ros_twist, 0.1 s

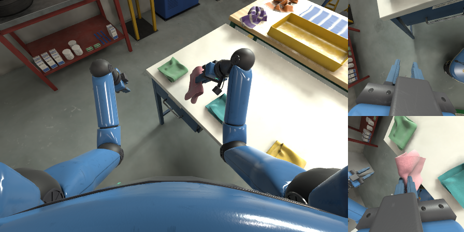R 574 -115 992, 32 49 -81, 8 -87 -49, 10. L 609 247 901, 37 -10 -92, -88 -35 -32, 33. Base. Head 0 62. Camera 95 0 1543, 47 0 -88, 0 -100 0

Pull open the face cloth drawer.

right_twist: {linear: {x: 0.000, y: 0.000, z: 0.000}, angular: {x: 0.00, y: 0.00, z: 0.00}}
right_gripper: {position: 0.006}
left_twist: {linear: {x: -0.019, y: -0.019, z: -0.022}, angular: {x: -0.26, y: 0.04, z: 0.26}}
left_gripper: {position: 0.033}
cmd_vel: {linear: {x: 0.000, y: 0.000}, angular: {z: 0.00}}
head: {pan: 0.00, tilt: 0.00}
